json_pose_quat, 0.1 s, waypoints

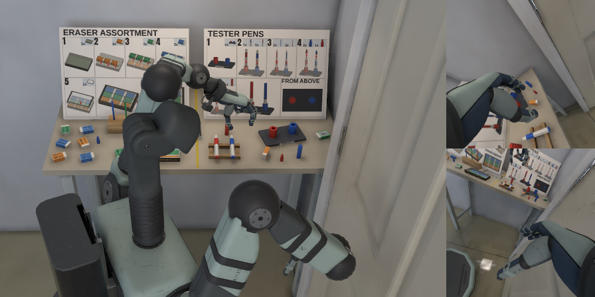R 372 -75 110, -34 24 -91, 65 76 -4, 81, tips 13 -10 103, 18 89 104, 3 89 105, -11 90 102. L 456 342 182, 12 -17 -98, -97 20 -16, 47, tips 13 -8 105, 20 -67 106, 5 -70 105, -9 -34 56. Base. Camera -169 -718 1158, 36 66 -66, 89 -44 4
{"right": {"position": [0.372, -0.075, 0.110], "rotation": [0.207, -0.340, -0.915, -0.055], "gripper": 0.081, "thumb": [0.013, -0.010, 0.103], "index": [0.018, 0.089, 0.104], "middle": [0.003, 0.089, 0.105], "ring": [-0.011, 0.090, 0.102]}, "left": {"position": [0.456, 0.342, 0.182], "rotation": [0.005, 0.624, -0.775, 0.106], "gripper": 0.047, "thumb": [0.013, -0.008, 0.105], "index": [0.020, -0.067, 0.106], "middle": [0.005, -0.070, 0.105], "ring": [-0.009, -0.034, 0.056]}, "base": [0.000, 0.000, 0.000]}

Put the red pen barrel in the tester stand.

{"right": {"position": [0.373, -0.075, 0.110], "rotation": [0.204, -0.346, -0.914, -0.054]}, "left": {"position": [0.430, 0.432, 0.115], "rotation": [0.012, 0.535, -0.821, 0.199], "gripper": 0.029, "thumb": [0.013, -0.019, 0.105], "index": [0.020, -0.059, 0.106], "middle": [0.005, -0.059, 0.105], "ring": [-0.009, -0.033, 0.056]}}
